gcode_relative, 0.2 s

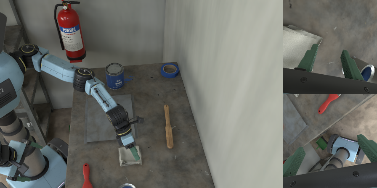R 521 -120 244, 0 46 -89, 34 -84 -43, 110. L 726 220 83, 50 -4 -86, 71 -56 43, 49. Camera 1180 -278 1158, -45 53 -72, 78 63 -1

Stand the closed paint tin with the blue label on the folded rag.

T1 G91 G1 X0.0 Y-0.1 Z0.0
T2 G91 G1 X-18.5 Y13.5 Z24.3 A1.4 B0.4 C-0.9 S60.0
